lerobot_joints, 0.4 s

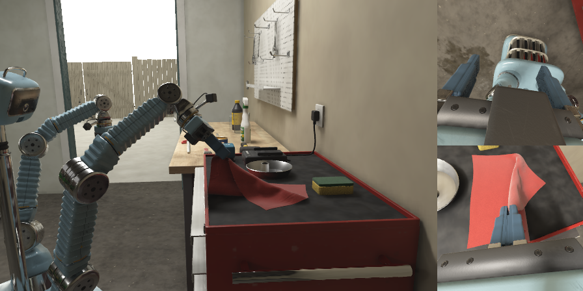R joints -2 -5 -2 60 117 -91 26, 362 -551 1067, 25 -70 -66, -82 -52 24, 2. L joints -30 12 -8 62 -18 113 16, 425 203 951, 0 0 -100, 0 -100 0, 94. Torso joints 254. Camera -318 -1151 1274, 72 66 -20, 67 -74 -2
{"right_j1.pos": -2.3, "right_j2.pos": -5.1, "right_j3.pos": -1.8, "right_j4.pos": 60.0, "right_j5.pos": 116.8, "right_j6.pos": -91.1, "right_j7.pos": 26.5, "right_grip.pos": 2, "left_j1.pos": -30.4, "left_j2.pos": 11.7, "left_j3.pos": -8.0, "left_j4.pos": 62.1, "left_j5.pos": -18.4, "left_j6.pos": 113.1, "left_j7.pos": 16.2, "left_grip.pos": 100, "t1.pos": 253.9}

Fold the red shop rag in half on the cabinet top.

{"right_j1.pos": -2.4, "right_j2.pos": -5.0, "right_j3.pos": -1.7, "right_j4.pos": 60.7, "right_j5.pos": 116.5, "right_j6.pos": -91.0, "right_j7.pos": 26.9, "right_grip.pos": 0, "left_j1.pos": -30.4, "left_j2.pos": 11.7, "left_j3.pos": -8.0, "left_j4.pos": 62.1, "left_j5.pos": -18.4, "left_j6.pos": 113.1, "left_j7.pos": 16.2, "left_grip.pos": 100, "t1.pos": 253.8}
